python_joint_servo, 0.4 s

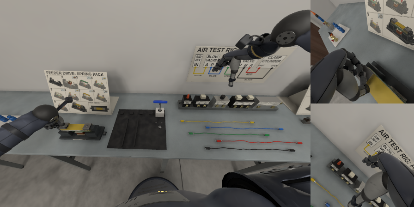R joints 2 111 11 117 95 -60 34, 468 -381 357, 0 0 -100, 100 0 0, 96, tips 15 -12 123, 21 106 124, 4 106 125, -13 107 122, -28 104 102. L joints 46 68 -59 104 35 -85 94, 518 455 89, 1 0 -100, -54 -84 -1, 6, tips 18 -32 106, 18 -61 108, 6 -44 74, -10 -40 66, -21 -39 59. Torso joints 768. Base. Camera 128 -14 621, 65 -12 -75, -18 -98 0
right.servo_j([0.043, 1.941, 0.188, 2.050, 1.658, -1.044, 0.601])
right.gripper.move(0.096)
right.move_thumb(0.015, -0.012, 0.123)
right.move_index(0.021, 0.106, 0.124)
right.move_middle(0.004, 0.106, 0.125)
right.move_ring(-0.013, 0.107, 0.122)
right.move_little(-0.028, 0.104, 0.102)
left.servo_j([0.805, 1.187, -1.027, 1.817, 0.615, -1.480, 1.643])
left.gripper.move(0.006)
left.move_thumb(0.018, -0.032, 0.106)
left.move_index(0.018, -0.061, 0.108)
left.move_middle(0.006, -0.044, 0.074)
left.move_ring(-0.010, -0.040, 0.066)
left.move_little(-0.021, -0.039, 0.059)
torso.move(0.768)
base.move(0.000, 0.000, 0.000)

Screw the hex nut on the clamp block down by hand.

right.servo_j([0.048, 1.939, 0.186, 2.052, 1.657, -1.046, 0.602])
left.servo_j([0.788, 1.236, -1.030, 1.840, 0.630, -1.360, 1.529])
left.gripper.move(0.000)
left.move_thumb(0.018, -0.036, 0.104)
left.move_index(0.018, -0.055, 0.105)
left.move_middle(0.007, -0.044, 0.071)
left.move_ring(-0.010, -0.040, 0.063)
left.move_little(-0.021, -0.039, 0.057)
